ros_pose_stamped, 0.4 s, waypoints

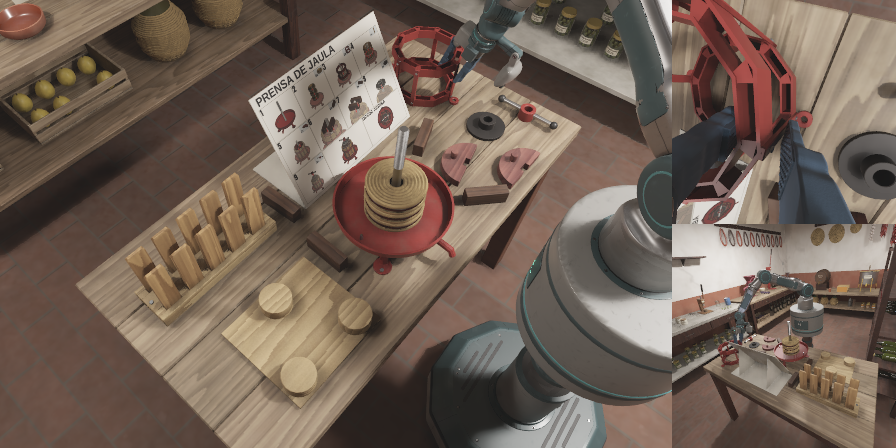R 600 -403 91, 30 -1 -95, -95 4 -30, 38. Base. Camera 171 669 1029, 35 -43 -83, -79 -62 -1
pose: {position: {x: 0.6003, y: -0.4028, z: 0.0907}, orientation: {x: -0.685, y: 0.713, z: -0.107, w: 0.106}}
gripper: {position: 0.0385}
base: {forward: 0.0000, left: 0.0000, turn_left: 0.000}

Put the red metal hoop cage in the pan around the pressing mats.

pose: {position: {x: 0.6033, y: -0.4043, z: 0.1221}, orientation: {x: -0.683, y: 0.710, z: -0.125, w: 0.121}}
gripper: {position: 0.0286}
